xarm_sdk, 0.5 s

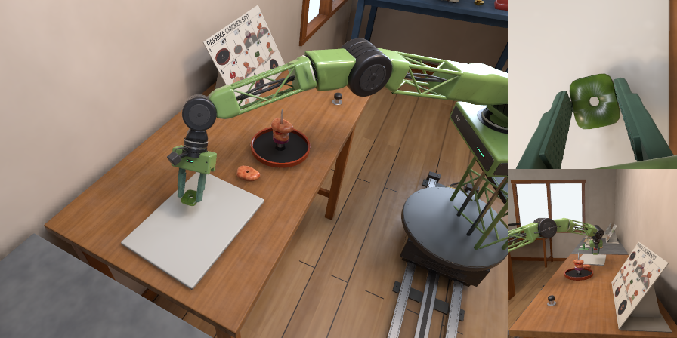R 1162 446 71, 15 46 -87, 95 -30 0, 45. Base. Camera 967 1106 815, 2 -72 -69, -100 -2 -1
arm.set_servo_cartesian([1162.0, 446.3, 70.5, 179.9, -29.1, 72.4])
arm.set_gripper_position(370)
base.move(0.0, 0.0, 0.0)

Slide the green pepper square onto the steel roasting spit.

arm.set_servo_cartesian([1151.7, 434.4, 77.3, 179.9, -29.1, 71.4])
arm.set_gripper_position(335)
base.move(0.0, 0.1, 0.0)
